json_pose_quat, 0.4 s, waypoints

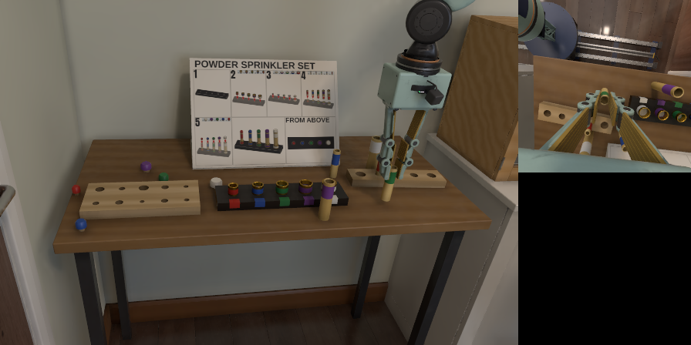R 538 -313 907, 0 0 -100, 100 0 0, 22. Base. Camera 1029 509 1368, -18 -86 -48, -98 17 6
{"arm": {"position": [0.538, -0.313, 0.907], "rotation": [0.001, 0.707, 0.707, -0.001], "gripper": 0.022}, "base": [0.000, 0.000, 0.000]}

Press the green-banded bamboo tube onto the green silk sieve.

{"arm": {"position": [0.535, -0.333, 0.953], "rotation": [0.000, 0.708, 0.706, -0.002], "gripper": 0.000}}
